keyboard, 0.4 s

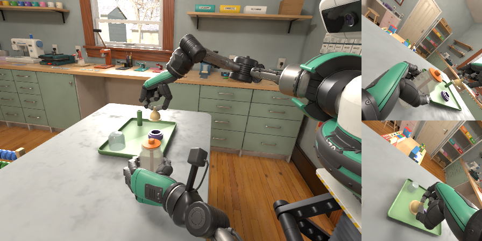R -73 220 585, -2 100 0, -97 -2 24, 1, tips 17 34 106, 19 56 108, 7 45 62, -10 43 56, -22 42 51. L -63 290 410, -8 18 98, 100 1 8, 49, tips 15 -12 124, 21 -76 125, 4 -76 125, -13 -78 121, -27 -90 109. Base. Camera 1174, 2 39 92, 100 -5 0

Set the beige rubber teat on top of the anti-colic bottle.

R> d2 r22 s83 i1 q15 x1 L> x15
